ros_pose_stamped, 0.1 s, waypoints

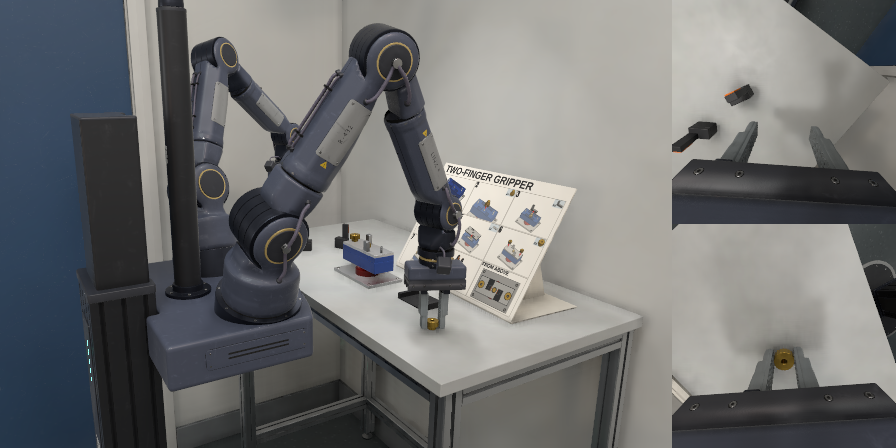R 375 -269 866, 0 0 -100, -90 43 0, 24. L 390 420 952, 0 0 -100, -46 89 0, 66. Base. Camera -314 -1079 1326, 49 84 -24, 87 -50 0
right_pose: {position: {x: 0.3749, y: -0.2685, z: 0.8662}, orientation: {x: 0.536, y: -0.844, z: 0.000, w: 0.002}}
right_gripper: {position: 0.0241}
left_pose: {position: {x: 0.3899, y: 0.4204, z: 0.9518}, orientation: {x: -0.235, y: 0.972, z: 0.000, w: 0.002}}
left_gripper: {position: 0.0664}
base: {forward: 0.0000, left: 0.0000, turn_left: 0.000}

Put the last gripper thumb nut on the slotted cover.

right_pose: {position: {x: 0.3749, y: -0.2685, z: 0.8962}, orientation: {x: 0.536, y: -0.844, z: 0.000, w: 0.001}}
right_gripper: {position: 0.0004}
left_pose: {position: {x: 0.3899, y: 0.4210, z: 0.9515}, orientation: {x: -0.235, y: 0.972, z: 0.000, w: 0.002}}
base: {forward: 0.0006, left: -0.0004, turn_left: 0.001}
